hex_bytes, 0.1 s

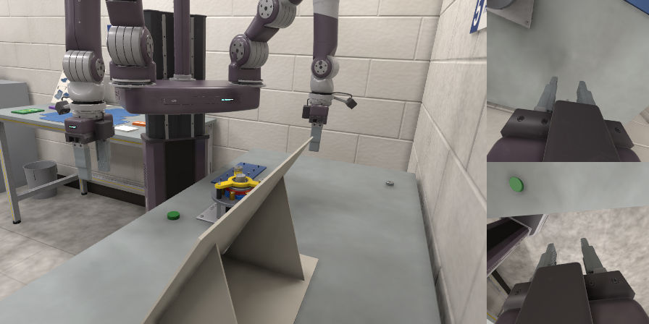R -324 262 703, 0 100 0, -30 0 -95, 50. L 222 246 950, -3 100 -1, 23 2 97, 41. Base. Camera 409, 1 31 95, 100 -4 0

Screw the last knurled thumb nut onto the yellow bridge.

8008008008008008007876E488D8668007FA6B491A800800800
